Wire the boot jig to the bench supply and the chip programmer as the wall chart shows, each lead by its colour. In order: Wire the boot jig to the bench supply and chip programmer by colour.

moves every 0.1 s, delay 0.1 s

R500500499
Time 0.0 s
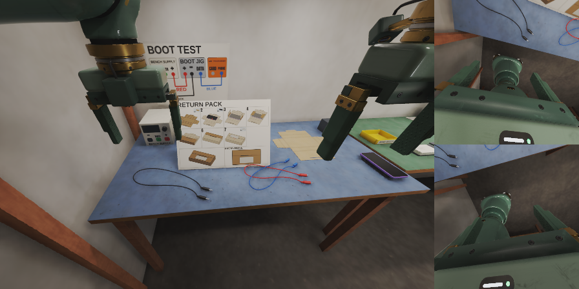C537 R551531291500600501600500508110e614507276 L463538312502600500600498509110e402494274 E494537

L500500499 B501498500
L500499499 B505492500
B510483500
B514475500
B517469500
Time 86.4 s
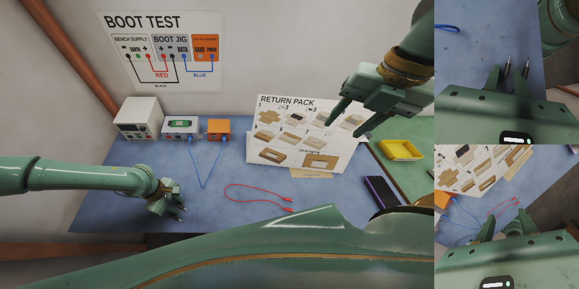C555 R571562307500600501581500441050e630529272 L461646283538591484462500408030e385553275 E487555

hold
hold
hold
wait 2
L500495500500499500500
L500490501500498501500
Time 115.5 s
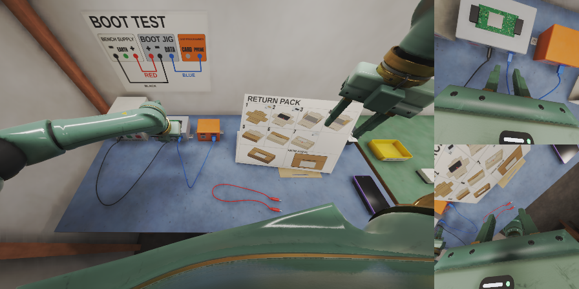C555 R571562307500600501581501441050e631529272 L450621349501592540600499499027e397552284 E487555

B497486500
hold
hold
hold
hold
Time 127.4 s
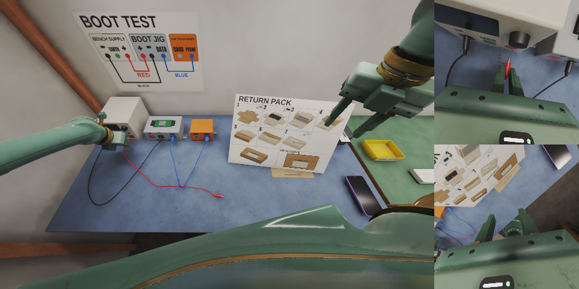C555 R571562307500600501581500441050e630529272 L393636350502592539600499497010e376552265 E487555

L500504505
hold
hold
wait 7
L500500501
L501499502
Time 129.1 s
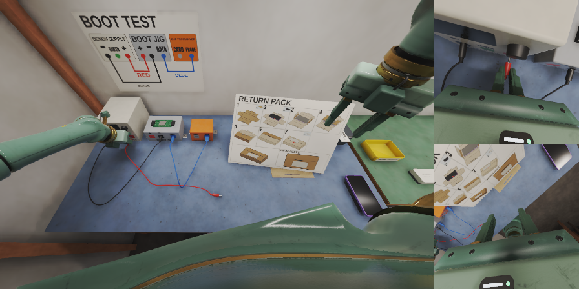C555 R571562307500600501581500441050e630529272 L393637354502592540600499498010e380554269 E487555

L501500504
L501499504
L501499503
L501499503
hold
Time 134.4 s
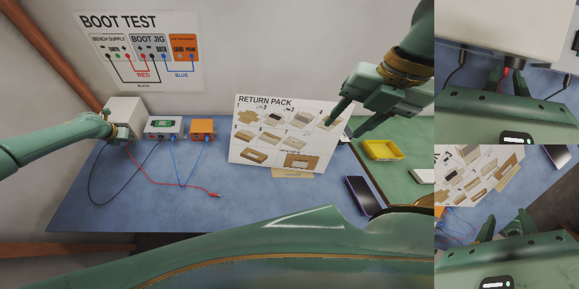C555 R571562307500600501581500441050e630529272 L393635356501592540600499498028e380553270 E487555

L500478490
L500481491
L500487494
L500493497
hold
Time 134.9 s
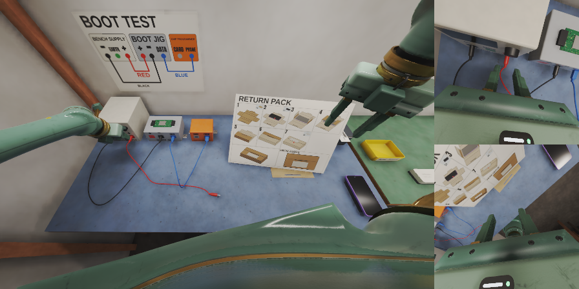C555 R571562307500600501581500441050e630529272 L394626352501592540600499498028e375548266 E487555

hold
L505500498500502500500
L512499495500505500500
L518497491500508500500
L524494489500510500500
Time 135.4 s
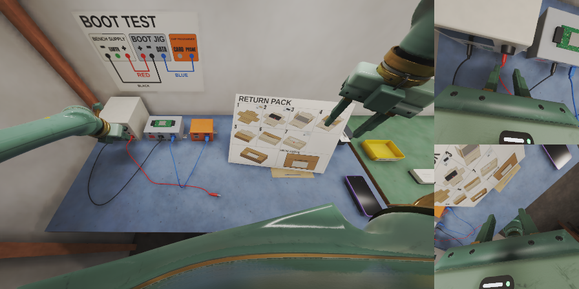C555 R571562307500600501581500441050e630529272 L396626351503592540600499495028e375547265 E487555

L530492486500513500500
L534492483500515500500
L536492482499516499500
L537493481499516499500
L538494481500516499500e500496501
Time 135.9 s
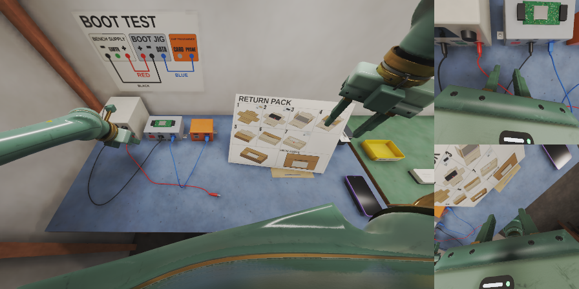C555 R571562307500600501581500441050e630529272 L414621342513592537595499468028e373546263 E487555

L539495481500517500500
L538496481499517500500
L538497480499516499500
L537497480500516499500
L536498480500516500500
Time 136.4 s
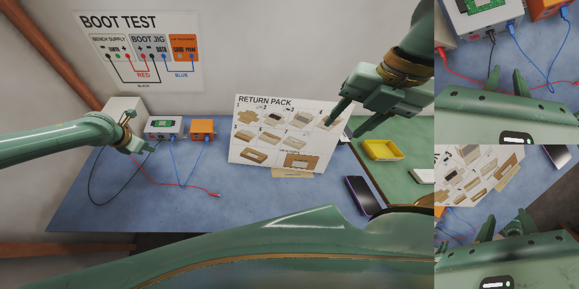C555 R571562307500600501581500441050e630529272 L434619332524592532581499441028e374545265 E487555

L537500480499516500500
L538501480499516499500
L537502481500516499500
L536503481500516500500
L536503480500516500500
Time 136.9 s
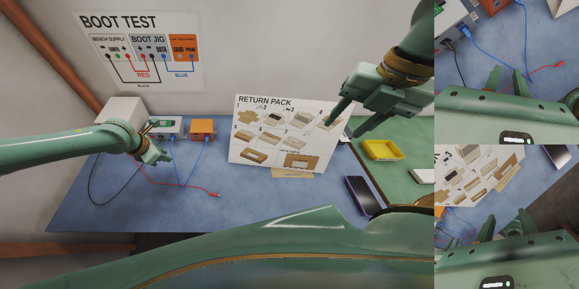C555 R571562307500600501581500441050e630529272 L453620321533592523560499420028e379548271 E487555

L537503479500516499500e515503516
L536503478500516499500
L535504478500516500500
L535505479500517500500
L534507481500517500500
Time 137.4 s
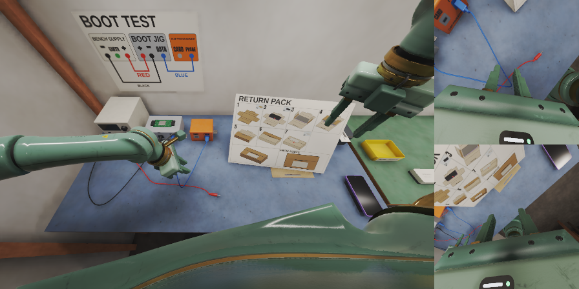C555 R571561307500600501581500441050e630529272 L471622311538592513536499407028e386549277 E487555

L530511482500516500500
L526516482500516499500
L522521481500517499500
L517524482500517500500
L512523484500515500500
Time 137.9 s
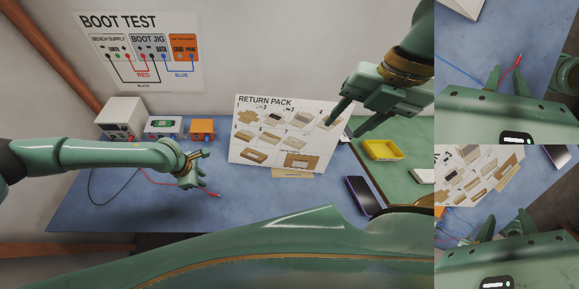C555 R571561307500600501581500441050e630529272 L487630300540592499502498400028e399558284 E487555

L509519487500512500500
L506513490500509500500
L504510492500506500500
L502505496500503500500
hold
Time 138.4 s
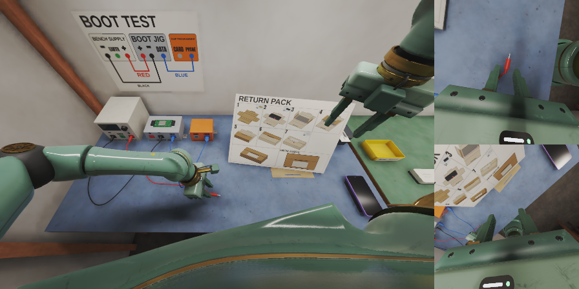C555 R571562307500600501581500441050e630529272 L491639294539592492484498401028e403562285 E487555

hold
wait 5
L501502499
L502504499
L503507499
L503509499
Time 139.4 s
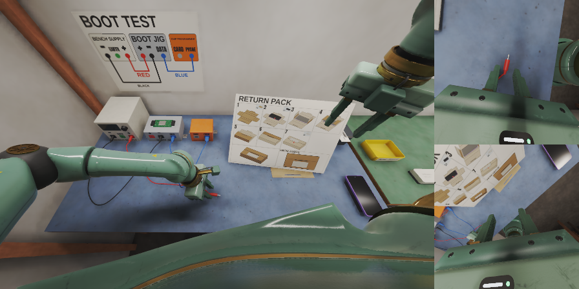C555 R571562307500600501581500441050e630529272 L491640294539592492484498401028e404564285 E487555

L504510499501500499500
L504510499
L503508499
L502504500
L501502500
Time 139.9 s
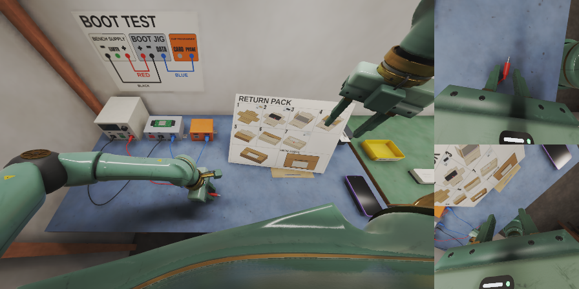C555 R571562307500600501581500441050e630529272 L493645294540591493484499401028e406567284 E487555

hold
hold
L500500499500500500472
hold
hold
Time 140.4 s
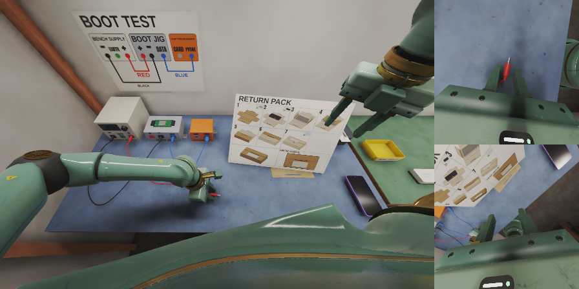C555 R571562307500600501581500441050e630529272 L493646294540591493484499401014e406567284 E487555

hold
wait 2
L497497497
L495494494500499500500
L492491491500498500500
L489489488500497501500
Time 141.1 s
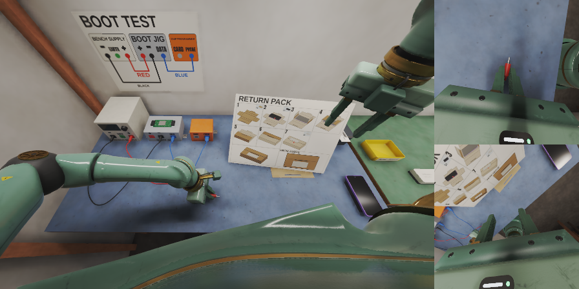C555 R571562307500600501581500441050e630529272 L492644292540591493485499401010e405567283 E487555

L486487484500497501500
L483487483500496500500
L480487485500494500500
L477488488500493500500
L474491493500491500500
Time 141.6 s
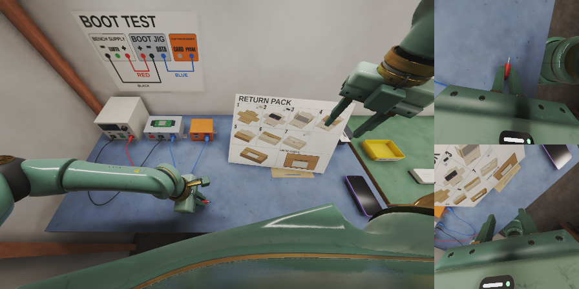C555 R571562307500600501581501441050e630529272 L481637284540592498495500400010e392563277 E487555

L472493497499490500500
L471494499499490500500
L470495500500490500500
L469495502500489500500
L470495503500488500500
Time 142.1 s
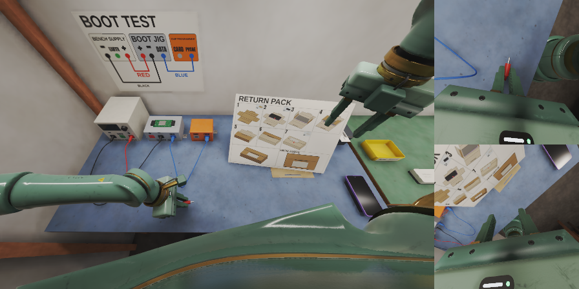C555 R571562307500600501581501441050e630529272 L465633284540591505514499401010e378559264 E487555

L472495505500488500500
L473495508500488501500
L474494512500487501500
L475494513500486500500
L476494515500486500500
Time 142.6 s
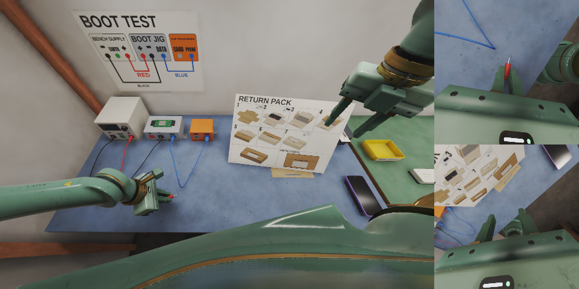C555 R571562307500600501581501441050e630529272 L451630289537592514538499407010e369554253 E487555

L477493516500486500500
L478493519500485500500
L478493521500484500500
L478493522501485500500
L478492521501485500500
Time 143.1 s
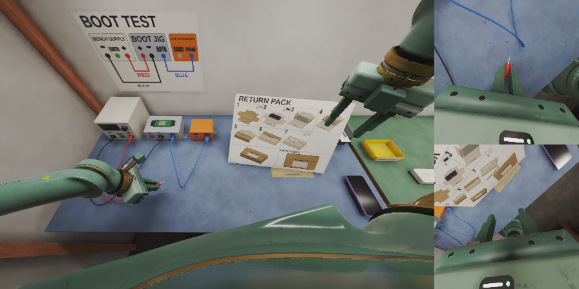C555 R571562307500600501581500441050e630529272 L439627299532592524562499421010e366550248 E487555

L479493521500484501500
L480493522500485501500
L482494523500485500500e501494505
L484495525500485500500
L486498526501485500500
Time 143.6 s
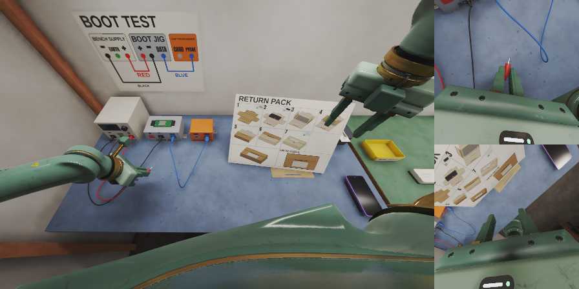C555 R571562307500600501581500441050e630529272 L429624312524592532581499442010e366547249 E487555

L487500527501486500500
L488500528500486500500
L488500529500486501500
L489501530501486501500
L491503531501486500500
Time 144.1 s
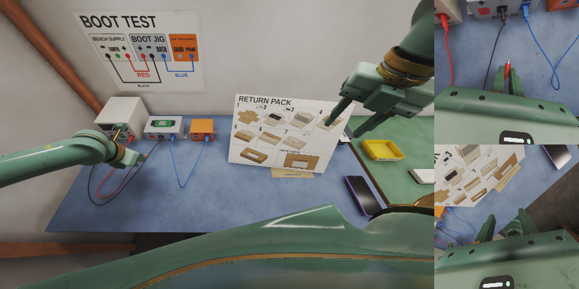C555 R571562307500600501581500441050e630529272 L424624325515592537593500463010e369548255 E487555

L493504531500486500500
L494503530500487500500
L494504529501488500500
L494507527501489500500e514503519
L495512524501491501500
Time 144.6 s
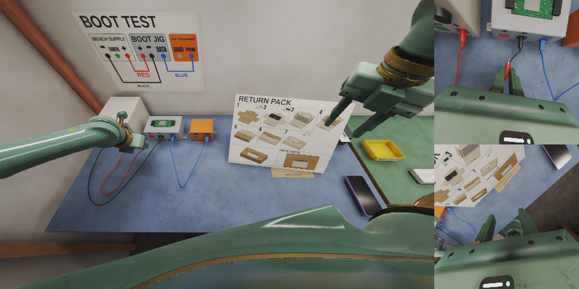C555 R571562307500600501581500441050e630529272 L420627343505592540599499488010e377551267 E487555

L496516521501493501500
L498518516501495500500
L500516512501497500500
L500513508
L500509506500499500500
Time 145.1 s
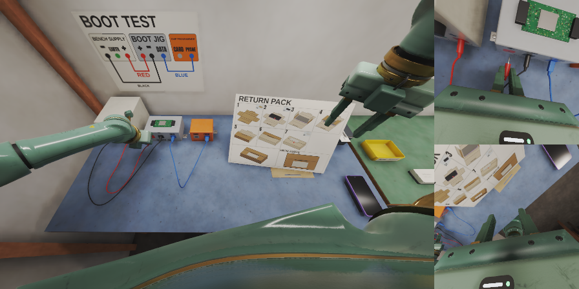C555 R571562307500600501581500441050e630529272 L419635352501591541600500497010e384556273 E487555

hold
L500501500
hold
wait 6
L499499501
hold
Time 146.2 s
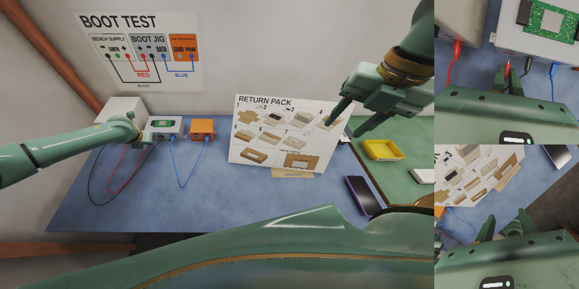C555 R571562307500600501581500441050e630529272 L419637353501591541600500498010e385557273 E487555

L499500502
L499501502
L499500503501500499500
L499499504
L499499504
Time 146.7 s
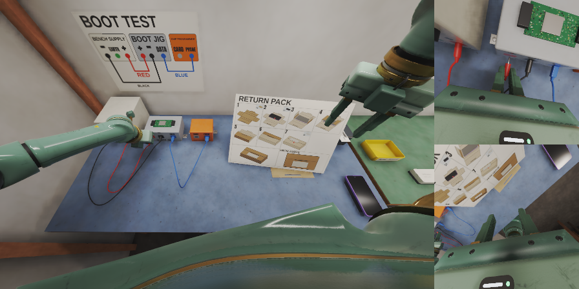C555 R571562307500600501581500441050e630529272 L418637354502591541600499498010e385557274 E487555

L500500504
L500500504
L500499504
hold
L499499503
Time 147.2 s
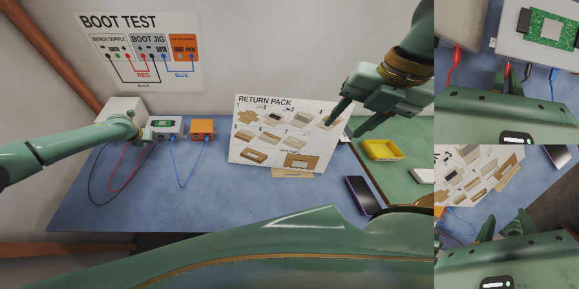C555 R571562307500600501581501441050e630529272 L418637356502591541600499497010e387558275 E487555

hold
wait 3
L499499501
L499499503
L500500504
L500500505
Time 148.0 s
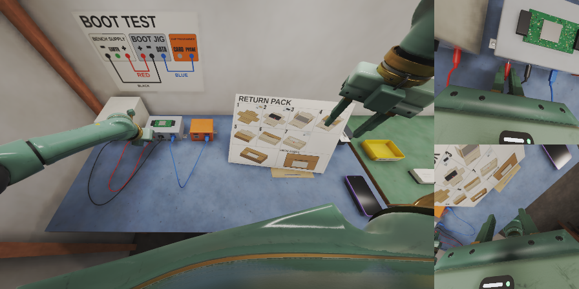C555 R571562307500600501581501441050e630529272 L418637357503591541600498497010e387558275 E487555

L500499506
L499499507
L499500508
L500500506
L500500507
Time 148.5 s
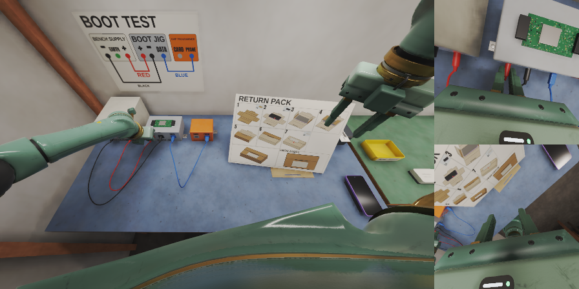C555 R571562307500600501581501441050e630529273 L418637358502591541600499497010e389558277 E487555

hold
L500500508
hold
hold
hold
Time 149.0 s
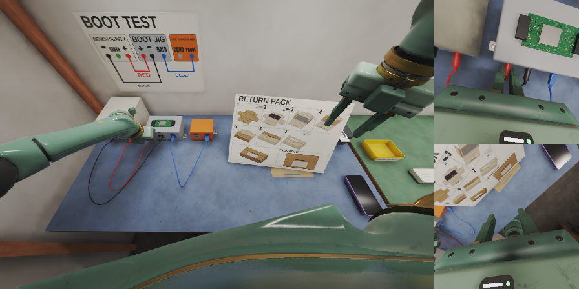C555 R571561307500600501581501441050e630529273 L418637359502592540600499497010e389558278 E487555

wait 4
L500500506
L500499505
L500500502
L500500500
L500500499
L500500498
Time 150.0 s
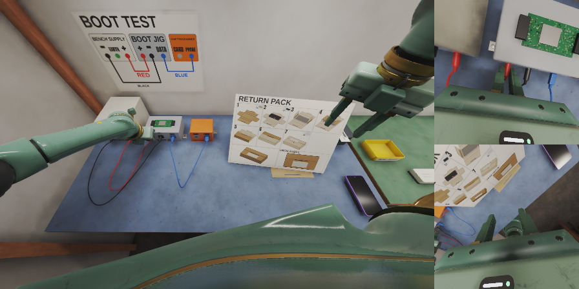C555 R571562307500600501581500441050e630529272 L418637358502591541600499498010e388558276 E487555

hold
hold
hold
L500499497
hold
hold
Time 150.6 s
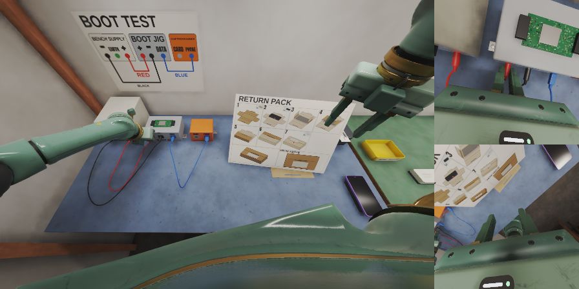C555 R571562307500600501581500441050e630529272 L418637358502591542600499498010e388558275 E487555

hold
L500499497499500501517
hold
L500499498500500500500
hold
hold
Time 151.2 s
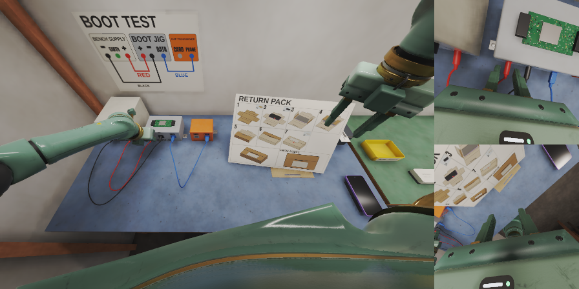C555 R571562307500600501581501441050e630529272 L418637357502591542600499498027e388558276 E487555

L499495497
L499488494
L500479491
L500474488
L500477489e489484494
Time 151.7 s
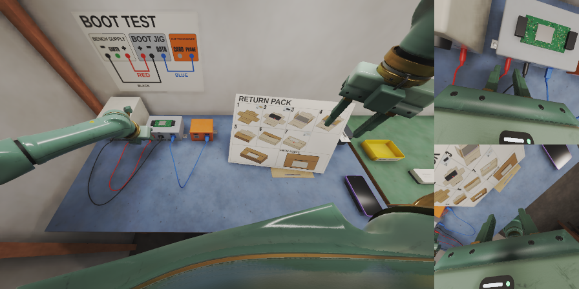C555 R571562307500600501581500441050e630529272 L418629354502591542600499498027e383554273 E487555

L500483492
L501491496
L501497498
hold
hold
R500499502499502500500 L498497499500502500500
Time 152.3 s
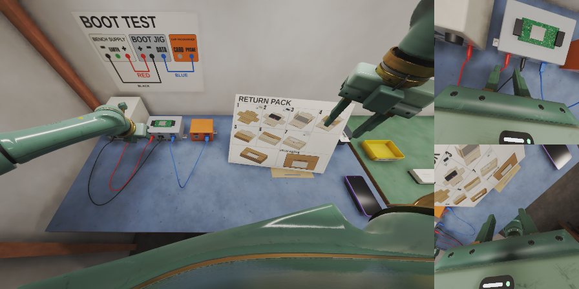C555 R571562307500600501581500441050e630529272 L418625352502591541600499498027e381551271 E487555

R499499505498504499500 L497494497500504500500
R499498509498505499500 L494491495500507500500
R500497513497507498500 L492489494500510500500
R500497516496510498500 L490486492500512500500
R500497518495511498500 L489485490500514500500
